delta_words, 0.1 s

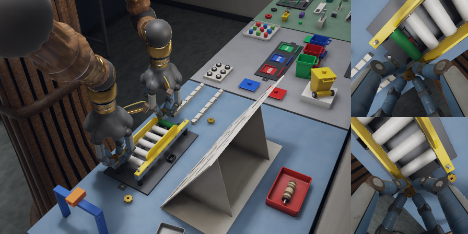R -199 745 735, 0 100 0, -38 0 -92, 23, tips 0 -22 179, 21 0 180, 0 21 180, -21 0 180. L -62 746 951, 0 100 0, -49 0 -87, 23, tips 0 20 179, 21 0 180, -1 -22 179, -21 0 180. Base. Camera 827, -2 63 77, 100 3 0

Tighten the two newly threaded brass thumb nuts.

R down 1 tipaway 0 close 17t500515493i484500490m500483490r517500490 L down 1 tipaway 0 close 17t500494496i489500493m501515493r512500493 B500500500
